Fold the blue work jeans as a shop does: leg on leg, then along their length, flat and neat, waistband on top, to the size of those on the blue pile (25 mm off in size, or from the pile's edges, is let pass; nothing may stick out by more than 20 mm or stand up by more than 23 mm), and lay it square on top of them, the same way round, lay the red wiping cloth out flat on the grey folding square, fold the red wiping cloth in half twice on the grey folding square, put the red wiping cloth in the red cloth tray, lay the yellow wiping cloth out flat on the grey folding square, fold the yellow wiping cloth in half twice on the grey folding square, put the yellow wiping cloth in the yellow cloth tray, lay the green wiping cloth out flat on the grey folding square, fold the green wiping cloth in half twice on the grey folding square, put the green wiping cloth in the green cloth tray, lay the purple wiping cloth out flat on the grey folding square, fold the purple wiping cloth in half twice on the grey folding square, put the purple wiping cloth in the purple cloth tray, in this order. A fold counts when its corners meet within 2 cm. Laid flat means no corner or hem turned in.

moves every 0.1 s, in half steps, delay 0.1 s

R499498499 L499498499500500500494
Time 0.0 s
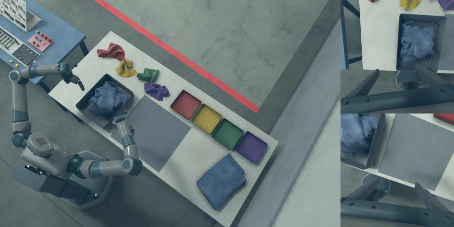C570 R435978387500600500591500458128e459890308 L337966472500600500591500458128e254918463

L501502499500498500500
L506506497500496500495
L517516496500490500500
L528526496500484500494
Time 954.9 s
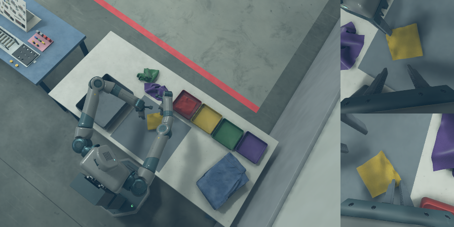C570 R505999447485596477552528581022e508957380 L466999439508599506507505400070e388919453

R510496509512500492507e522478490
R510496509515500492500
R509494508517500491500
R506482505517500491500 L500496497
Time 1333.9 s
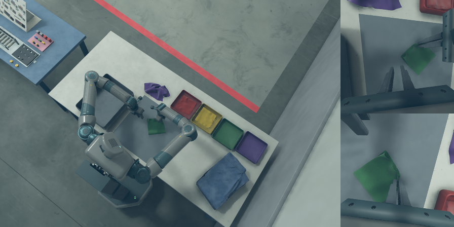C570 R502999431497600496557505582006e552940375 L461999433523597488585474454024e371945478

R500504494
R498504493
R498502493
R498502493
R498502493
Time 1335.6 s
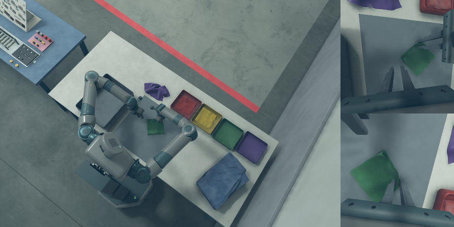C570 R503999432498600498557502582025e552939375 L461999433523597488585474454024e371945478

R506500505503500497505
R506502505
R506502505501500499506
R506502505
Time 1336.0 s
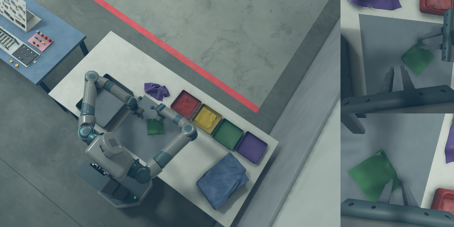C570 R504999433500600499557501582037e552939375 L461999433523597488585474454024e371945478

R506502505500500500506
R506502505
R506502505501502499505
R506500505
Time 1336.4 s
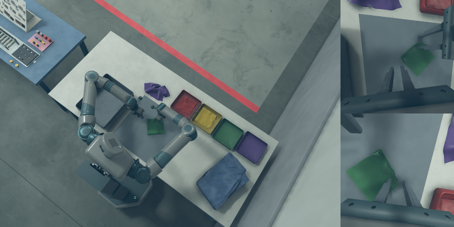C570 R504999434500600499557501582048e552939375 L461999433523597488585474454024e371945478

R504500504
R504502504500500500500
R503502503499500501500
R503504500497500503500
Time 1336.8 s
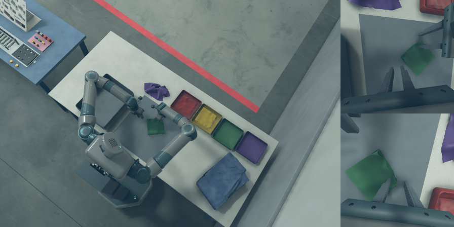C570 R505999435500600499557501582048e551940376 L461999433523597488585474454024e371945478

R501504499496500504500
R500504497496500504500
hold
R500504497
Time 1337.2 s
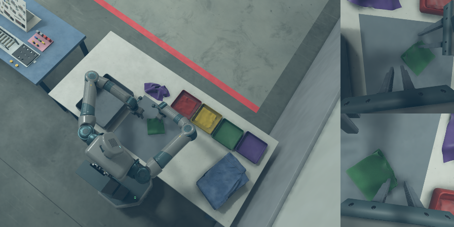C570 R505999436497600497557504582048e551941376 L461999433523597488585474454024e371945478

R500504497499500501500
Re496502504
hold
hold
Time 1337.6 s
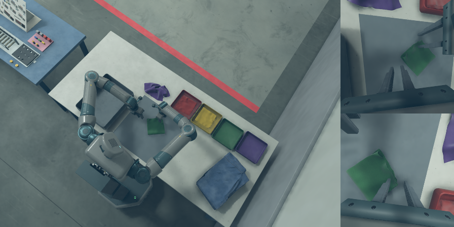C570 R505999436497600496557505582048e551941376 L461999433523597488585474454024e371945478

hold
R501500496501500499500
R501496496503500497503
R501492496503500497503
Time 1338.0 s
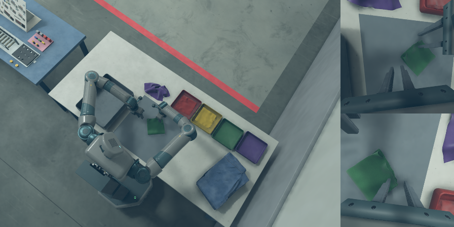C570 R505999436497600496557505582048e551940376 L461999433523597488585474454024e371945478

R501490496503500497496
R498490496503500497500
R500492497
hold
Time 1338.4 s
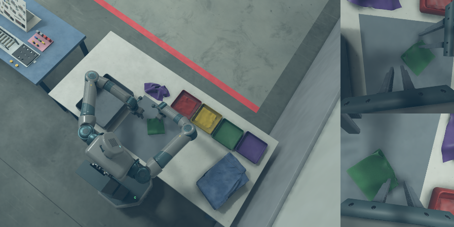C570 R505999435499600498557503582047e551939376 L461999433523597488585474454024e371945478

hold
hold
R500500497501500501496
R501500499
R501500499500500500496
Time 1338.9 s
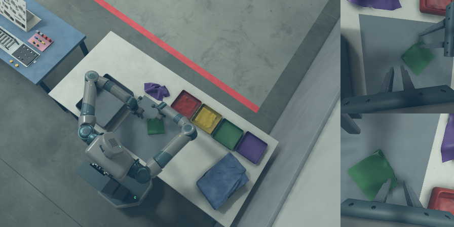C570 R505999435499600498557502582043e551938376 L461999433523597488585474454024e371945478

R503500500
R501500501
R501502501499500501500
R501502501499500501497
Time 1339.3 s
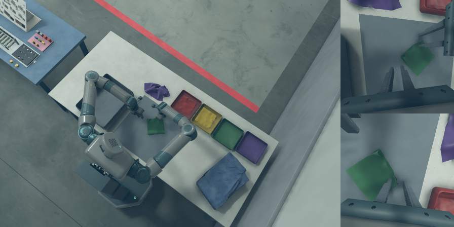C570 R505999436499600498557502582041e551939376 L461999433523597488585474454024e371945477

R501502501497500503507
R500502500
R500502500
R500504500499500501500
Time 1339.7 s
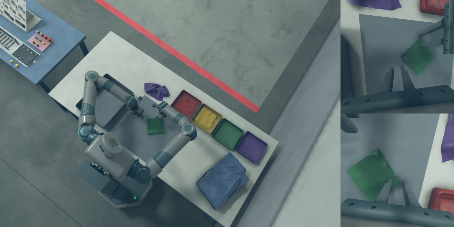C570 R506999436498600497557504582038e551940376 L461999433523597488585474454024e371945477

R501504499
R501504499499500501500
R500504497
hold
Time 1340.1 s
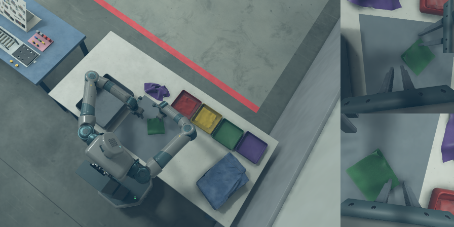C570 R506999436497600496557505582038e551941376 L461999433523597488585474454024e371945477

hold
R500504497501500499497
R500502497503500497494
R498502496506500497500
R497500494507500495497
